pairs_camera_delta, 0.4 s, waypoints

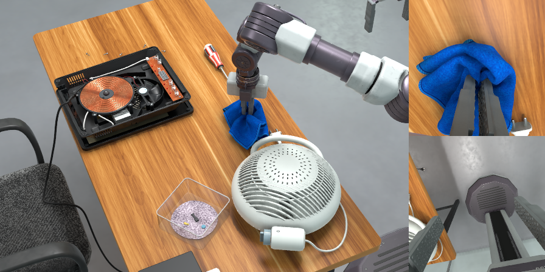R 476 -301 1769, 4 68 73, 92 -32 24, 104. L 126 -64 1982, 4 68 73, 98 12 -17, 8. Camera 2171, -4 -68 -73

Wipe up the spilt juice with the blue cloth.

R: position x=+0 y=+0 z=+0 | L: position x=-39 y=+17 z=-11 rotation rx=+0.3 ry=-0.5 rz=-0.1 grip=-3
